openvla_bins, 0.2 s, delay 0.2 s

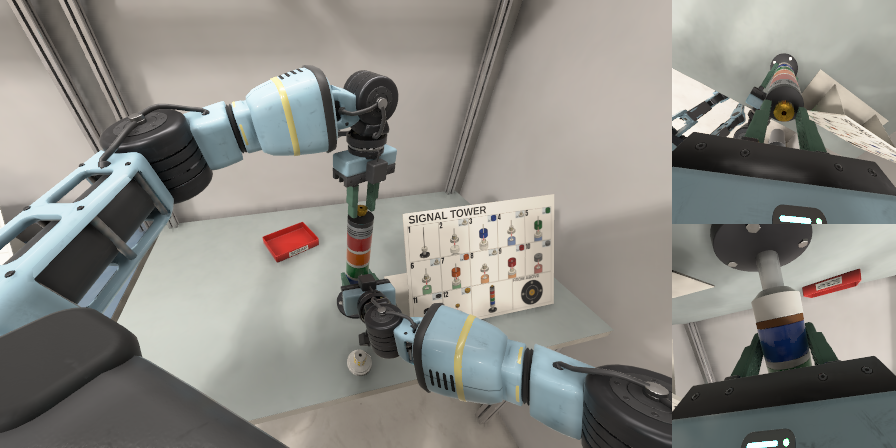R 52 132 676, -19 -29 94, -98 13 -16, 55. L 53 -34 545, 0 80 60, 85 -32 42, 35. Base. Head 25 37. Camera 621, 0 -80 -61

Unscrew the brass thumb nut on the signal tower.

128 128 128 128 128 128 104 128 128 128 129 200 182 81 128 128 128 128 128
